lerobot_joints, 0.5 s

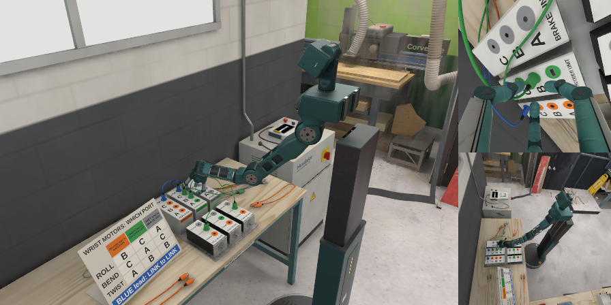R joints -19 36 58 -49 -70 -84, 667 101 178, 39 2 -92, -44 88 -17, 39, tips 0 -28 152, 24 14 152, -24 14 153. Torso joints 839. Base. Camera -476 1187 1252, 56 -68 -48, -78 -63 -2
{"j1.pos": -18.8, "j2.pos": 35.8, "j3.pos": 57.8, "j4.pos": -48.8, "j5.pos": -70.2, "j6.pos": -84.2, "grip.pos": 26, "thumb_x.pos": 0.0, "thumb_y.pos": -28.1, "thumb_z.pos": 152.3, "index_x.pos": 23.8, "index_y.pos": 13.7, "index_z.pos": 152.1, "middle_x.pos": -23.7, "middle_y.pos": 13.7, "middle_z.pos": 152.6, "t1.pos": 839.4, "forward.pos": 0.0, "left.pos": 0.0, "turn_left.pos": 0.0}

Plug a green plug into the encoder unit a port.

{"j1.pos": -19.3, "j2.pos": 32.5, "j3.pos": 73.0, "j4.pos": -46.4, "j5.pos": -78.7, "j6.pos": -93.0, "grip.pos": 26, "thumb_x.pos": 0.0, "thumb_y.pos": -27.6, "thumb_z.pos": 152.4, "index_x.pos": 24.5, "index_y.pos": 14.0, "index_z.pos": 152.4, "middle_x.pos": -23.7, "middle_y.pos": 13.8, "middle_z.pos": 152.5, "t1.pos": 839.4, "forward.pos": -0.2, "left.pos": 0.0, "turn_left.pos": 0.0}
